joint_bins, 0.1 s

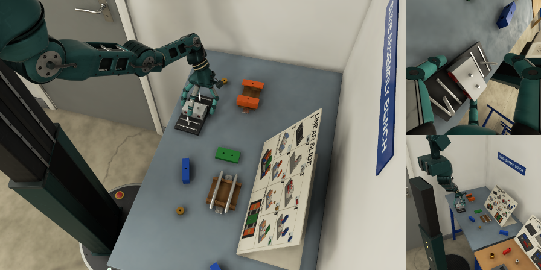R joints -52 43 27 -36 -79 -142, 388 249 49, -26 -62 -74, -92 -7 37, 122, tips 0 -65 152, 63 36 152, -60 35 152. Torso joints 844. Base. Camera 484 -565 1128, -5 54 -84, 100 0 -6

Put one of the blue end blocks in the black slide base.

128 121 153 129 114 117 185 128 132 128 124 126 128 132 126 128 128 128 128 128
